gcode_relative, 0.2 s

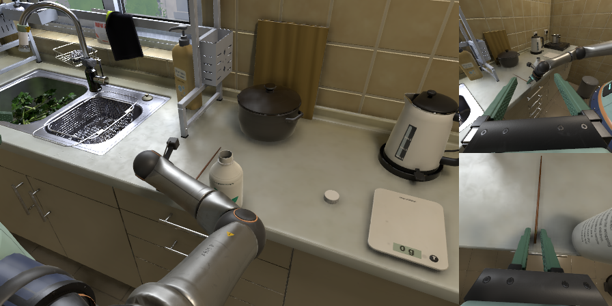R 569 21 15, 59 0 -81, 0 -100 0, 20. L 304 249 320, 62 -75 -24, -76 -65 5, 80. Camera -5 -370 666, 72 32 -61, 40 -92 -1

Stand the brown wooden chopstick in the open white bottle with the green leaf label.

T1 G91 G1 X0.0 Y0.0 Z0.0 A0.0 B0.0 C0.0 S0.3
